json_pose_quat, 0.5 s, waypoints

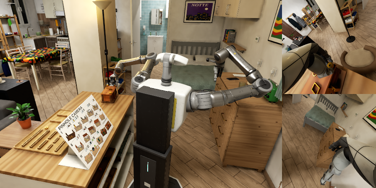R 546 -238 327, 0 0 -100, 100 0 0, 104, tips 9 -10 133, 25 112 135, 7 113 135, -11 113 131. L 417 694 119, 0 -1 -100, -30 -95 1, 17, tips 16 -34 134, 25 -68 136, 7 -67 135, -11 -46 61. Base. Camera -930 -368 808, 79 44 -42, 49 -87 0
{"right": {"position": [0.546, -0.238, 0.327], "rotation": [0.001, -0.707, -0.707, 0.001], "gripper": 0.104, "thumb": [0.009, -0.010, 0.133], "index": [0.025, 0.112, 0.135], "middle": [0.007, 0.113, 0.135], "ring": [-0.011, 0.113, 0.131]}, "left": {"position": [0.417, 0.694, 0.119], "rotation": [0.003, 0.988, -0.154, -0.002], "gripper": 0.017, "thumb": [0.016, -0.034, 0.134], "index": [0.025, -0.068, 0.136], "middle": [0.007, -0.067, 0.135], "ring": [-0.011, -0.046, 0.061]}, "base": [0.000, 0.000, 0.000]}

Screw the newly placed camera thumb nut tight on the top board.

{"right": {"rotation": [0.000, -0.707, -0.707, 0.000]}, "left": {"position": [0.415, 0.696, 0.120], "rotation": [0.003, 0.813, -0.582, 0.004], "gripper": 0.002, "thumb": [0.017, -0.045, 0.131], "index": [0.024, -0.060, 0.133], "middle": [0.007, -0.061, 0.133], "ring": [-0.011, -0.047, 0.060]}}
